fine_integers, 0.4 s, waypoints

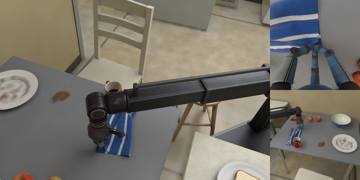R 980 -177 35, 0 0 -100, 95 31 0, 0, tips 0 -12 147, 5 2 149, -5 3 149. Camera 1090 312 897, -31 -60 -73, -91 41 5
97987,-17697,3499,18433,25384,-19,0,0,-1224,14711,454,174,14894,-529,309,14947

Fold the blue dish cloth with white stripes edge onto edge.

98170,-17367,3292,18431,25385,-9,2292,0,642,13647,-2265,-1259,12751,2246,-1300,12770
